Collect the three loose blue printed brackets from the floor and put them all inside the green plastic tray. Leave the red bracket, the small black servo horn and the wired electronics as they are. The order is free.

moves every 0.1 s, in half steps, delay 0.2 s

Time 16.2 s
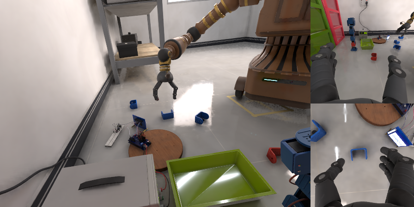C528 R506595439494593464402487482088t500446645i523551647m500552647r477552647e564522523 L684566330401507488488510599126t500576645i523426647m500426647r477426647e791503375

R501536502e499536503 L498538501e500540500
R500534500e498534504 L498534501e502532492
R498524501e493526507 L500526500e501514477
R498512501
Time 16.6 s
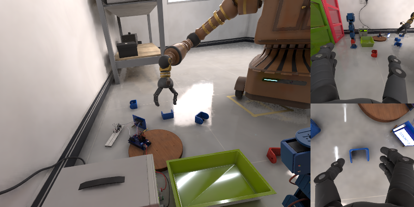C528 R506603439494593464402487482088t500446645i523551647m500552647r477552647e563531524 L683574330401507488488510599126t500576645i523426647m500426647r477426647e791512375

R500502500
L500500500
hold
hold
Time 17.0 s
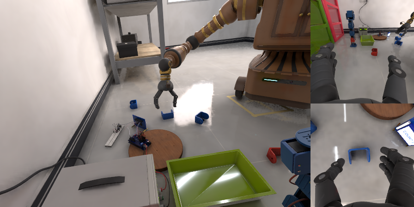C528 R506605439494593464402487483088t500446645i523551647m500552647r477552647e563532524 L683576330401507488489510599126t500576645i523426647m500426647r477426647e791512373

R499520496500502500500
R502538492500504500500
R504544495500504500500
R502538499501504502500t500508500i500497500m500496500r500497500 L500498500
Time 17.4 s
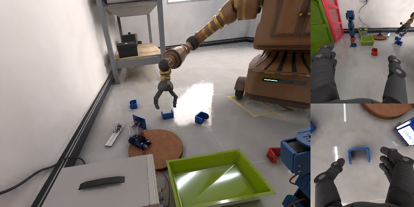C528 R506609438494593464402487484088t500446645i523551647m500552647r477552647e565537522 L684577330401507488488510599126t500576645i523426647m500426647r477426647e791512373

R500532500t500516500i500489500m500488500r500489500
R498524501t500514500 L497500499
Rt500509500i500489500m500488500r500489500
Ri500489500m500489500r500489500
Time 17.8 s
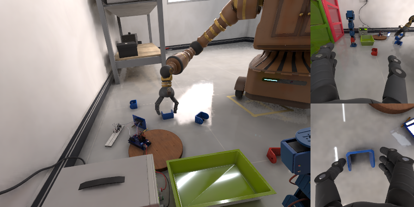C528 R506616438493593464402487486073t500455645i523546647m500546647r477546647e568542518 L684576330401507488489510599126t500576645i523426647m500426647r477426647e791512373

R500500500t500490500i500495500m500500499r500500499
Rt500500499i500500499m500500499r500500499
Rt500512498i500498499m500498499r500498499
Rt500523496i500492498m500490499r500491499
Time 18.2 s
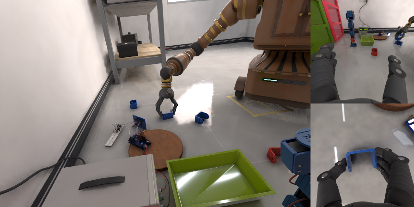C528 R506617438493593464402487486067t500454645i523537647m500539646r477540646e568542518 L683577330401507488489510599126t500576645i523426647m500426647r477426647e791512373

Rt500528495i500487498m500487499r500487499
Rt500525496i500486498m500486499r500486499
R502494499t500526495i500484498m500484498r500484498
R502468499
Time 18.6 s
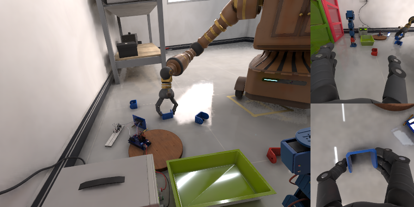C528 R506617438493593464402487486061t500460644i523538646m500538646r477539646e568542518 L683576330401507488489510599126t500576645i523426647m500426647r477426647e791512373

R501438497500502500500
R501416484500508500500
R508410465501512497500
R517430440501514497500
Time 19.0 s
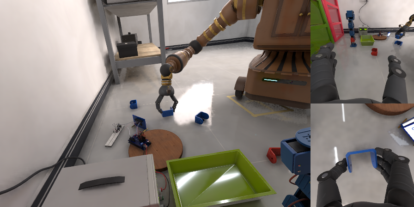C528 R506608437492593465402486487061t500459645i523537647m500538646r477538647e564535523 L684576330401507488489510599126t500576645i523426647m500426647r477426647e791512373

R521456415500514500500
R526480400500516500500
R529494395502516499500
R529500395502514499500
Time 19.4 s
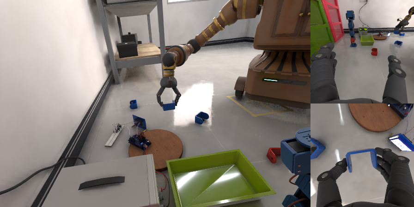C528 R510595422489593466401487498061t500459645i523537647m500538646r477538647e565545510 L684577330401507488488510599126t500576645i523426647m500426647r477426647e791512373

R529498397501514502500
R529498397501516502500 L500500500
R530498392500516500500 L502500499
R530498389500514500500
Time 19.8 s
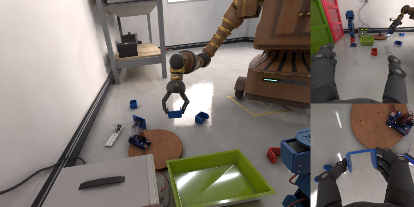C528 R516594400485594468401488510061t500459645i523537647m500538646r477538647e576560481 L683577330401507488489510599126t500576645i523426647m500426647r477426647e791512373

R530498392501514502500
R529498395499516503500
R532500398498516501500
R530500399498516501500
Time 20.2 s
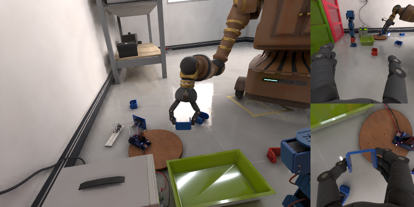C528 R523594372481594471403487523060t500459645i523537647m500538646r477538647e587562453 L684577330401507488488510599126t500576645i523426647m500426647r477426647e791512373

R530500399498516501500
R529502397498514501500
R528502396498514501500
R526506397498516501500
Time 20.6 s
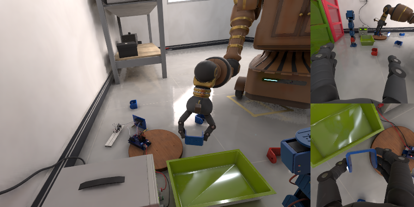C528 R530595349478593473407488534060t500459645i523537647m500538646r477538647e594556433 L684577330401507488489510599126t500576645i523426647m500426647r477426647e791512373

R526514404498514501500
R519524433498510501500
R511530463
R504524485498502501500
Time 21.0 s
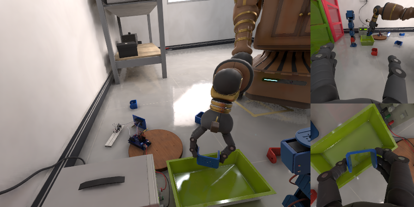C528 R535597331475593474410487542060t500459645i523537647m500538646r477538647e595545417 L684577330401507488489510599126t500576645i523426647m500426647r477426647e791512373

R499508496
R500500500
hold
R498504501
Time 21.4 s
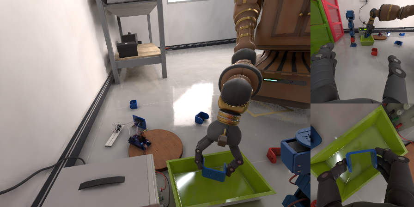C528 R536601327474593475411487544060t500459645i523537647m500538646r477538647e595543416 L683577330401507488489510599126t500576645i523426647m500426647r477426647e791512373

R497524499 L500498500
R499546498
R499552498 L497500499
R497546499
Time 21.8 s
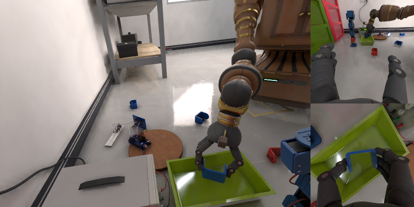C528 R536607327474593475411487544060t500459645i523537647m500538646r477538647e594543416 L684577330401507488488510599126t500576645i523426647m500426647r477426647e791512373

R498536501 L500500500
R501528502t500520497i500489499m500489499r500489499
R500514500t500507500i500496500m500496500r500496500 L500498500
R500504500t500499500i500501500m500501500r500501500
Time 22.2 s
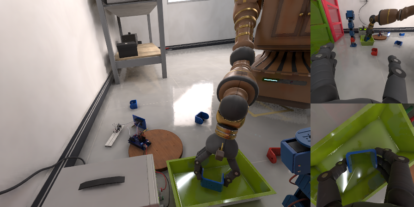C528 R536615327474593475411487544061t500459645i523537647m500538646r477538647e592541415 L683577330401507488489510599126t500576645i523426647m500426647r477426647e791513373

R502500499t500498500i500502500m500502500r500502500
Rt500497500i500503500m500503500r500504500
Rt500496500i500504500m500504500r500504500
Rt500493500i500508500m500507500r500507500
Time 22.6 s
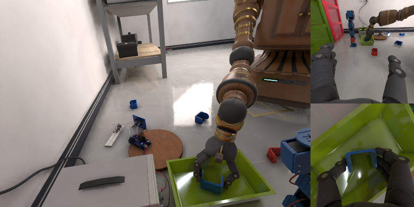C528 R536616327474593474411487544065t500457645i523539647m500540647r477540647e591541415 L683577330401507488489510599126t500576645i523426647m500426647r477426647e791512373

Rt500495500
Rt500497500r500504500
R500494500
R500470500
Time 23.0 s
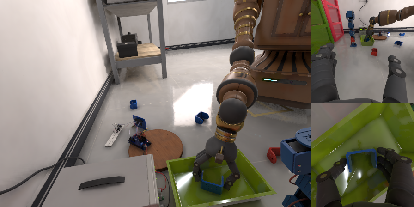C528 R536616327474593474411487544077t500451645i523546647m500546647r477547647e591541415 L683577330401507488489510599126t500576645i523426647m500426647r477426647e791512373

R498442501
R494422512503494501500
R490416528503486501500t500496500i500504500m500504500r500504500
R481426554506478501500t500495500i500505500m500506500r500505500
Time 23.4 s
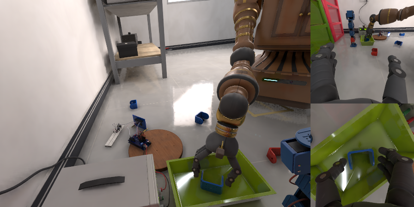C528 R535607328474593474411487543077t500451645i523547647m500546647r477547647e594544417 L683577330401507488489510599126t500576645i523426647m500426647r477426647e791512373

R474446581508472502500m500505500
R471464595508470502500
R476476599508468502500
R483482602508464502500
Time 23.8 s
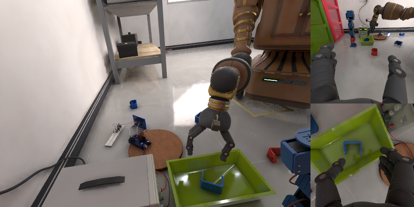C528 R530592344478594474404484524086t500447645i523551647m500552647r477551647e593552428 L683576330401507488489510599126t500576645i523426647m500426647r477426647e791512373

R488484606508464502500
R497488604507464503500
R506492603507464503500
R514494605508464502500
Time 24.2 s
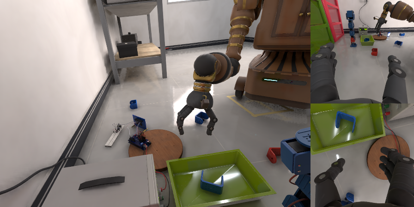C528 R528588364482595473402482500087t500447645i523552647m500552647r477552647e589560446 L684576330401507488488510599126t500576645i523426647m500426647r477426647e791512373

R523496603507464500500
R529502602506464501500
R535506600504464502500
R543508597504464502500
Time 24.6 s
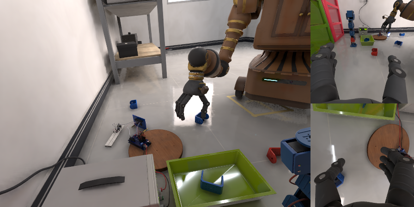C528 R533587389488596473407480469087t500447645i523552647m500552647r477552647e586565469 L684576330401507488489510599126t500576645i523426647m500426647r477426647e791512373

R549508592504464502500
R556510588503466501500
R556512581503470501500
R546510563503476501500
